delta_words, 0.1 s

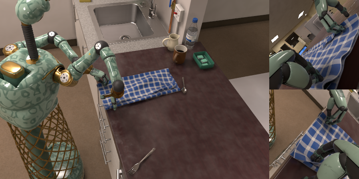R -45 1144 982, 4 97 -24, -17 25 95, 40, tips 13 14 104, 17 66 105, 4 68 105. L -104 1160 1152, 41 91 -9, -88 42 21, 0, tips 11 -42 102, 17 -35 103, 4 -42 105. Camera 1173, 4 72 69, 100 -5 0

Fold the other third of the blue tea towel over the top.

R left 2 up 1 away 2 tipaway 2 close 5t500502500i500497500m499496500 L down 1 tipaway 0t507473481i497519488m501512493
